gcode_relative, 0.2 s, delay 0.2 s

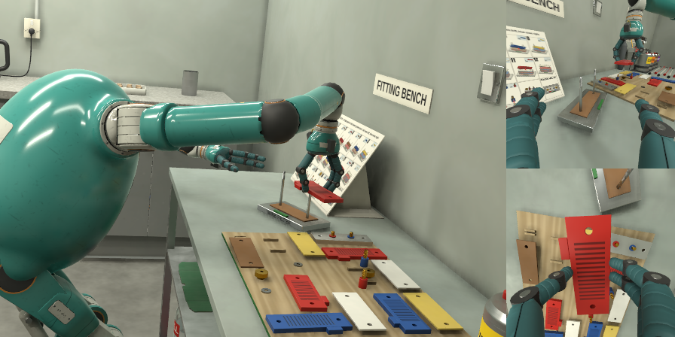R 544 -338 167, 0 0 -100, 99 -14 0, 51, tips 0 -34 146, 12 34 147, -12 34 147. L 559 19 129, 42 -90 -9, -91 -42 0, 126, tips 0 75 145, 12 -74 147, -12 -74 147. Base. Camera -479 -1547 583, 54 80 -24, 84 -53 11

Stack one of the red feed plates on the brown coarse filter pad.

T1 G91 G1 X11.3 Y25.8 Z-0.9 A0.0 B0.1 C2.3 S36.5
